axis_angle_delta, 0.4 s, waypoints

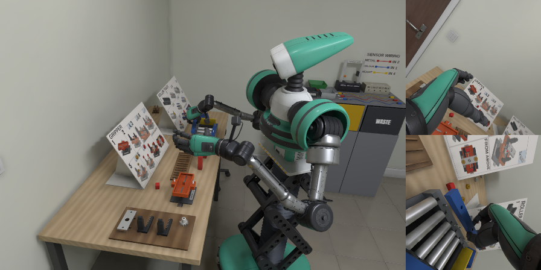R 286 -530 962, -29 -55 -78, 94 -30 -14, 7, tips 16 32 124, 15 64 125, 7 45 63, -10 43 56, -22 42 51. L 460 78 1226, 9 -99 -10, -100 -9 -2, 96, tips 15 12 123, 21 -106 124, 4 -106 125, -13 -107 122, -28 -104 102. Base. Camera 683 946 1686, -26 -85 -47, -96 28 3

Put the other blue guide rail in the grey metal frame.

right position: -0.5 -0.7 -1.6; rotation: -0.35 -0.46 -0.81 7.1; gripper: 0.0; thumb: 0.1 1.5 -0.5; index: 0.2 -1.4 -0.4; middle: 0.0 -0.1 0.1; ring: 0.0 -0.1 0.1; little: 0.1 -0.2 0.1
left position: 0.0 0.0 0.0; rotation: -0.03 -0.71 0.70 0.1
base: 0.0 0.0 -0.1
